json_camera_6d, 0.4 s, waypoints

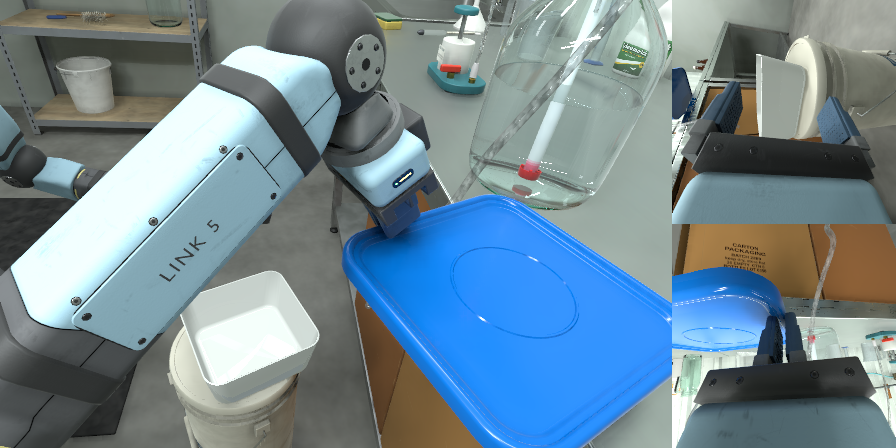R 56 -11 398, 36 56 74, -50 -56 66, 8. L -322 96 913, 14 76 -63, -11 65 75, 94. Camera 1199, 8 -79 -60
{"right": {"position": [0.056, -0.011, 0.398], "rotation": [-0.790, 0.608, -0.080, -0.497, -0.559, 0.663], "gripper": 0.008}, "left": {"position": [-0.322, 0.096, 0.913], "rotation": [-0.984, 0.041, -0.173, -0.106, 0.649, 0.753], "gripper": 0.094}}

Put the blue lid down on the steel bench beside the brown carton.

{"right": {"position": [0.172, 0.016, 0.394], "rotation": [-0.789, 0.610, -0.076, -0.493, -0.555, 0.670], "gripper": 0.000}, "left": {"position": [-0.322, 0.096, 0.913], "rotation": [-0.984, 0.040, -0.173, -0.106, 0.649, 0.753], "gripper": 0.094}}
